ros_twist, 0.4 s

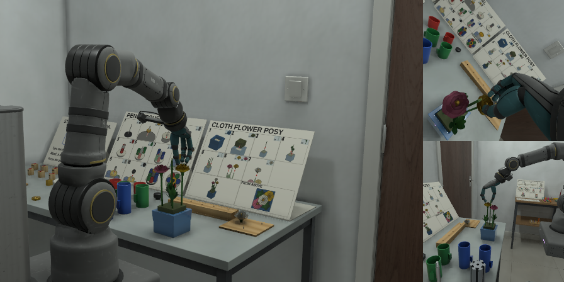R 496 127 212, 0 0 -100, 98 17 0, 19, tips 13 23 104, 18 55 105, 3 55 106. Base. Camera -529 -756 491, 79 59 -16, 61 -80 2

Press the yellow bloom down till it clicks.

twist: {linear: {x: 0.000, y: 0.000, z: 0.000}, angular: {x: 0.00, y: 0.00, z: 0.00}}
gripper: {position: 0.012}
thumb: {thumb_x: 0.000, thumb_y: 0.008, thumb_z: 0.000}
index: {index_x: 0.000, index_y: -0.006, index_z: 0.000}
middle: {middle_x: 0.001, middle_y: -0.006, middle_z: -0.001}
cmd_vel: {linear: {x: 0.000, y: 0.000}, angular: {z: 0.000}}
